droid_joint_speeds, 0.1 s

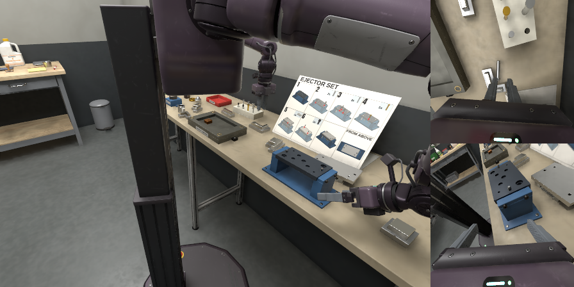R joints 78 40 -132 73 -26 58 -142, 409 -165 67, -40 72 -57, 92 28 -28, 110. L joints 46 78 -67 91 -70 -9 20, 399 461 101, -1 0 -100, 98 18 -1, 20. Torso joints 916. Base. Camera -7 -592 510, 13 86 -49, 99 -15 1

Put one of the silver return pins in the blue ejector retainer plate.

[0.00, 0.00, 0.00, 0.00, 0.00, 0.00, 0.00, 0.00, -0.22, -0.05, -0.10, -0.15, 0.33, 0.00, -0.10, 0.82, 0.000, 0.000, 0.000, 0.00]
